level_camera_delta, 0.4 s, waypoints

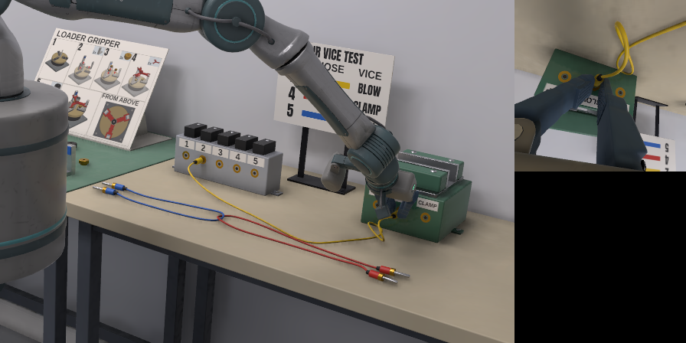R 339 546 1623, 35 67 66, -88 0 47, 11. Camera 607, 3 29 96, 100 -9 0

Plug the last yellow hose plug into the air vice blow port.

R500501502500500500510
